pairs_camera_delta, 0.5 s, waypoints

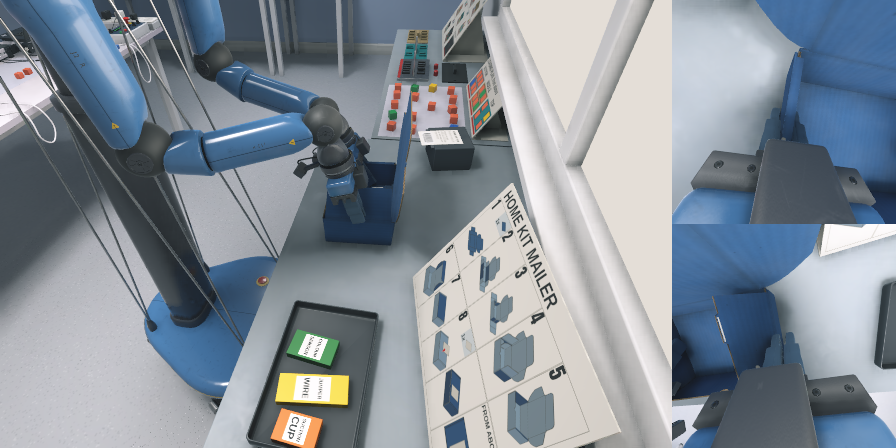R 47 -19 874, 32 72 61, -13 67 -73, 7. L 94 -126 1103, 55 66 51, -14 67 -73, 13. Base. Camera 675, -4 -74 -67

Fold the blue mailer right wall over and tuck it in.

R: position x=+7 y=-3 z=+14 rotation rx=-0.5 ry=+2.1 rz=-2.4 grip=+47 | L: position x=+1 y=+10 z=+11 rotation rx=-0.1 ry=+0.6 rz=-0.5 grip=-5 | base forward=+0 left=+0 turn_left=+0.0
